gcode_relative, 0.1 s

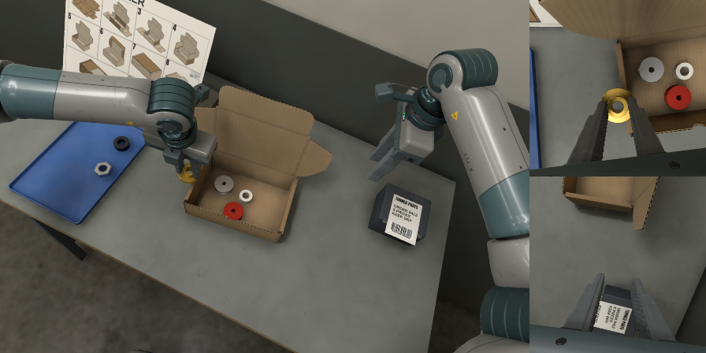R 693 -387 236, 0 5 -100, 100 -7 0, 39. L 639 1 118, 13 -1 -99, -9 -100 0, 29. Camera 266 -156 806, 51 -2 -86, 20 -97 14

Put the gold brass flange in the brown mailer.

T2 G91 G1 X-4.6 Y-14.0 Z-10.2 A0.0 B0.0 C0.0 S19.4
